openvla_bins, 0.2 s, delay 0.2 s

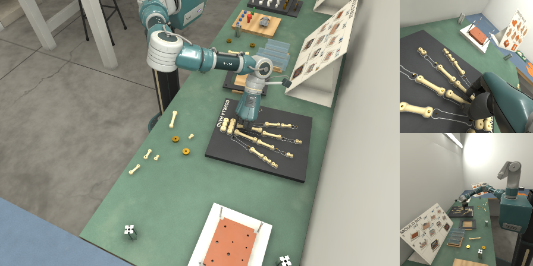R 183 -24 1053, 3 58 82, -33 78 -54, 0, tips 15 36 125, 16 56 125, 7 45 62, -10 43 56, -22 42 51. Base. Camera 877, -1 -60 -80

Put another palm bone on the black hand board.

128 131 132 128 130 127 0 128 128 128 128 128 128 128 128 128 128 128 128 128 128 128 128 128 128
